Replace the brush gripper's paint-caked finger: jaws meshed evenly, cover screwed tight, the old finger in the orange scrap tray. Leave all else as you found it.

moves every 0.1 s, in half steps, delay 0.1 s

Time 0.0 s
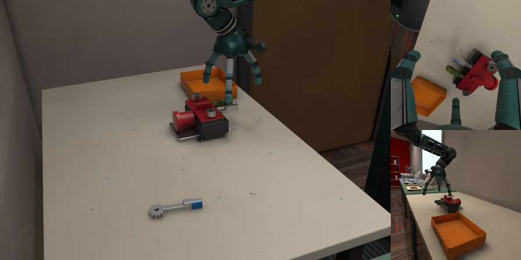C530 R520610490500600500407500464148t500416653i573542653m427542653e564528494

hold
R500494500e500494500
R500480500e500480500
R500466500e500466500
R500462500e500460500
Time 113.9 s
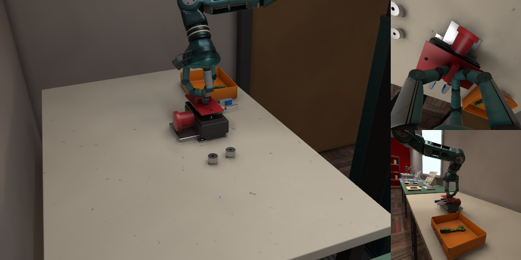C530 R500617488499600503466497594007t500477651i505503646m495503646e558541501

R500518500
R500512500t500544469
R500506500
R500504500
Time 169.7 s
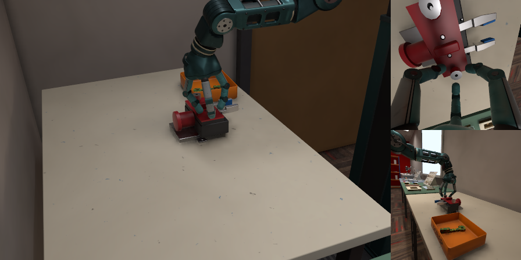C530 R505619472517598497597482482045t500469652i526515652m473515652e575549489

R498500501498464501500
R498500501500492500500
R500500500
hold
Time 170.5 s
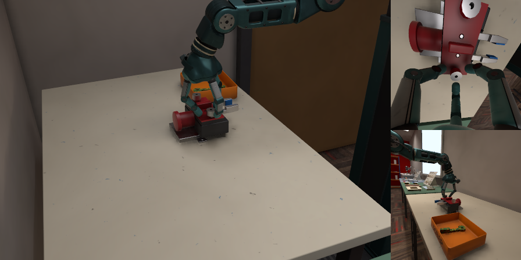C530 R505619472517598500598483497036t500473652i523513652m477513652e576550490

R500502500500510500500t500509501i496497500m504498500
R500500500500540500500t500504501i496498500m504498500
R501498502500580500500t500509496i487492493m514492493
R503500503500604500500t500521487i472484481m528484481
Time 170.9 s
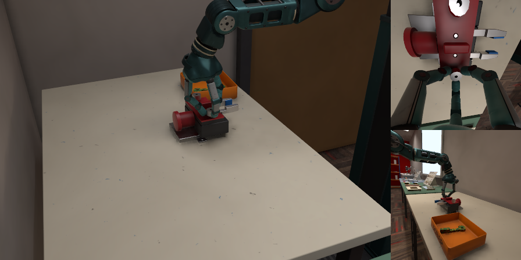C530 R505619472516598494593483468022t500480653i516509652m483510652e575549489

R503500501500610500500t500526483i468481475m533481475
R501500502500610500500t500524485i470483477m532482476
R503498501500610500500t500526484i468481474m534480473
R503498501500610500500t500526483i466480471m535480470
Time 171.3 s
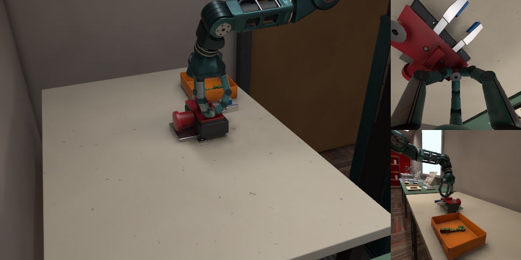C530 R506619472507598484541482411018t500483651i514508651m485509652e571547486

R503498501501612497500t500527482i466480470m536479469
R502498499499610498500
R502498499500610500500t500528482i464479468m537478467
R502498499500610500500t500530480i463478465m539477464
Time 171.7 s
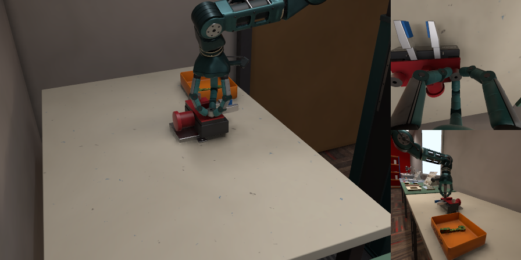C530 R506620472493598484464482409018t500483650i514508651m485509651e565544485

R502498499499610498500i462478464m540477462
R502498499499610498500
R502498499499610498500m539477463
R502498499500610500500
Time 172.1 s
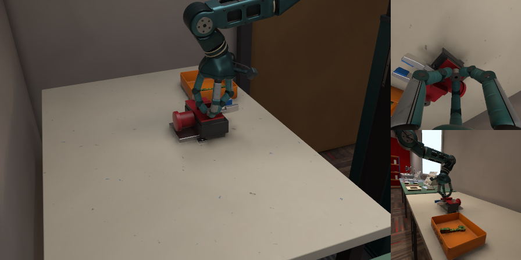C530 R506620472484598494409483463018t500483650i514508651m485509651e560541486

R500498500500610500500
R500498500498612501500
R500498500498612501500
R500498500499610503500
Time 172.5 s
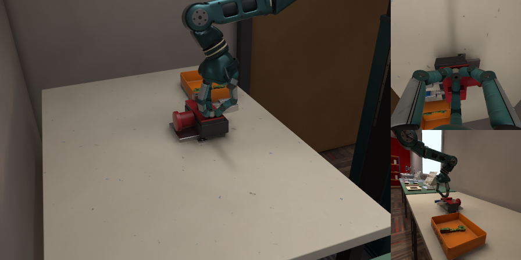C530 R506620472485599508410483541018t500483650i514508651m485509651e561542489

R500498500501610502500
R500498500501612502500
R498498501499612503500m539477462
R498498501499612503500
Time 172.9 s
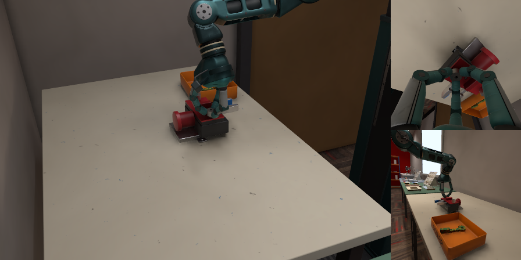C530 R505620472495598517468482593018t500483650i514508651m485509651e566545491

R499498503499610503500
R499498503501610502500i461477463m540476462
R499498503501612502500m540476462
R501498502501612504500m540476461
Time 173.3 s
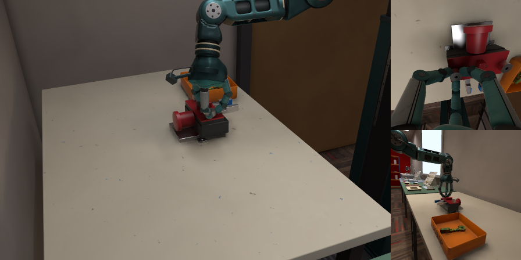C530 R505620472510598515545482587018t500483650i514508651m485509651e572548492

R501498502501608504500m540476461
R501498502501578502500
R500498500501536502500
hold
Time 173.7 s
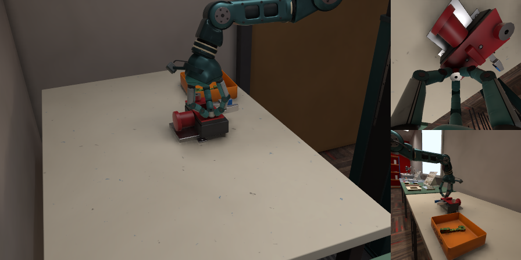C530 R505620472516598508585483550017t500483650i514508651m485509651e575550491

hold
R502498499503498501500t500527483i464479467m537478466
Rt500513493i481489488m519488488
R502496499503492501500t500499500i499500500m500500501
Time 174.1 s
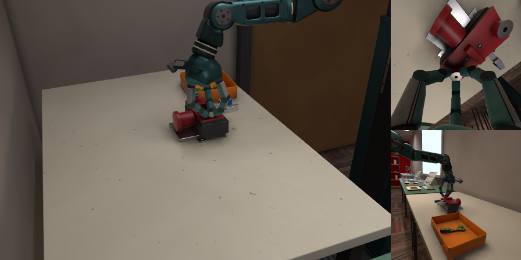C530 R505620472515598508585483550018t500483650i515508651m485509651e575550491

R502496499503482501500i501500500m499500500
R502496499500446500500t500499500i501500500m499501500
R502498499500410500500t500499499i500500499m499501499
R502498499501392502500t500498499i501501499m497502499
